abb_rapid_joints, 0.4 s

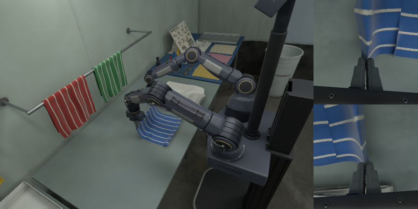R joints -10 67 0 55 -22 62 -69, 635 -99 923, 2 1 -100, 100 0 2, 2. L joints -4 63 5 63 -29 59 -68, 620 135 917, 2 0 -100, -100 0 -2, 2. Torso joints 593. Base. Camera -3 812 1772, 44 -66 -61, -87 -48 -11
T_ROB_R: MoveAbsJ [-9.6,66.7,0.1,55.1,-22.4,62.2,-69.4], vmax, fine, tool0;
T_ROB_R: g_MoveTo 2.5;
T_ROB_L: MoveAbsJ [-4.1,62.6,4.6,62.8,-28.9,58.9,-68.0], vmax, fine, tool0;
T_ROB_L: g_MoveTo 2.5;
Set_torso [593.0];
Set_base [0.0,0.0,0.0];

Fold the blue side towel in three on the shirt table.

T_ROB_R: MoveAbsJ [-11.9,57.0,-1.1,72.8,-23.8,54.5,-64.5], vmax, fine, tool0;
T_ROB_R: g_MoveTo 0.0;
T_ROB_L: MoveAbsJ [-5.5,53.8,3.7,78.5,-29.9,52.2,-63.3], vmax, fine, tool0;
T_ROB_L: g_MoveTo 0.0;
Set_base [0.0,0.1,0.0];
